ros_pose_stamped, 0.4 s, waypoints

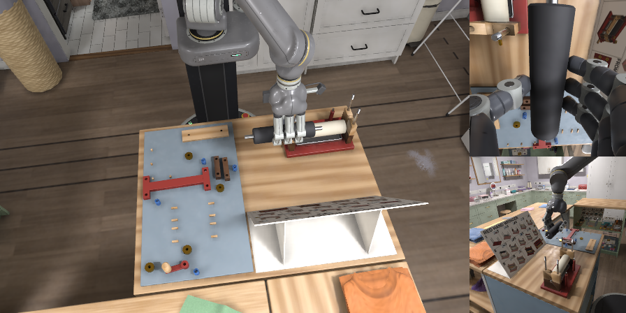R 548 185 223, 9 -1 -100, 100 0 9, 41, tips 0 -33 175, 30 31 178, 0 31 178, -30 31 177. Base. Camera 1158 -5 1055, -54 4 -84, 13 99 -4
pose: {position: {x: 0.5479, y: 0.1847, z: 0.2230}, orientation: {x: 0.708, y: 0.705, z: 0.029, w: 0.035}}
gripper: {position: 0.0405}
thumb: {thumb_x: 0.0000, thumb_y: -0.0328, thumb_z: 0.1750}
index: {index_x: 0.0303, index_y: 0.0309, index_z: 0.1777}
middle: {middle_x: 0.0000, middle_y: 0.0310, middle_z: 0.1776}
ring: {ring_x: -0.0303, ring_y: 0.0311, ring_z: 0.1772}
base: {forward: 0.0000, left: 0.0000, turn_left: 0.000}

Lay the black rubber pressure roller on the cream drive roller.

pose: {position: {x: 0.4744, y: 0.3022, z: 0.2572}, orientation: {x: 0.708, y: 0.705, z: 0.028, w: 0.032}}
gripper: {position: 0.0260}
thumb: {thumb_x: 0.0000, thumb_y: -0.0103, thumb_z: 0.1677}
index: {index_x: 0.0303, index_y: 0.0181, index_z: 0.1744}
middle: {middle_x: 0.0000, middle_y: 0.0181, middle_z: 0.1744}
ring: {ring_x: -0.0303, ring_y: 0.0191, ring_z: 0.1742}
